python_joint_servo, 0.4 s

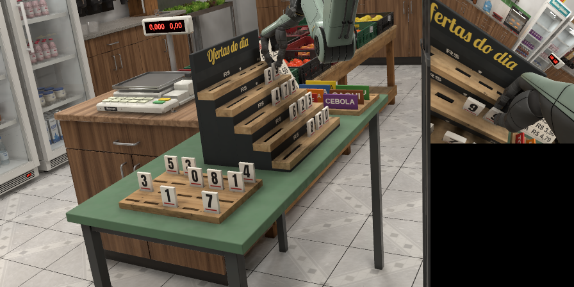R joints 72 30 87 31 -92 -42, 383 -545 1019, 5 4 -100, 94 -35 3, 6, tips 19 43 150, 32 66 151, 8 68 150, -14 51 67. Torso joints 739. Base. Camera 19 1319 1391, 30 -90 -32, -95 -27 -13
arm.servo_j([1.260, 0.522, 1.525, 0.546, -1.613, -0.737])
arm.gripper.move(0.006)
arm.move_thumb(0.019, 0.043, 0.150)
arm.move_index(0.032, 0.066, 0.151)
arm.move_middle(0.008, 0.068, 0.150)
arm.move_ring(-0.014, 0.051, 0.067)
torso.move(0.739)
base.move(0.000, 0.000, 0.000)

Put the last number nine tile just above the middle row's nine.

arm.gripper.move(0.013)
arm.move_thumb(0.019, 0.038, 0.149)
arm.move_index(0.030, 0.071, 0.151)
arm.move_middle(0.008, 0.074, 0.150)
